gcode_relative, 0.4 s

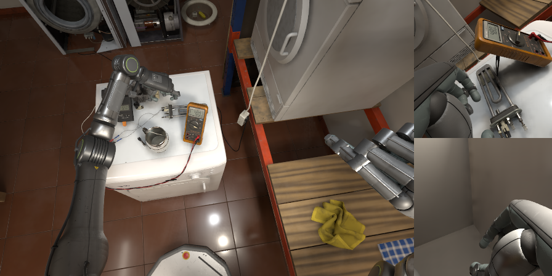R 578 60 663, 30 88 -36, -51 47 72, 14, tips 18 33 148, 18 79 149, 7 52 88, -12 48 78, -25 47 71. L 697 618 102, -5 5 -100, -68 73 7, 32, tips 19 -21 131, 19 -90 132, 8 -52 88, -12 -48 79, -26 -46 71. Camera 372 153 965, 31 22 -93, 59 -81 1

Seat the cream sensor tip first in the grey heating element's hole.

T1 G91 G1 X0.0 Y0.0 Z0.0 A0.0 B0.0 C0.0 S13.9
T2 G91 G1 X0.0 Y0.0 Z4.3 A0.0 B0.0 C0.0 S32.6
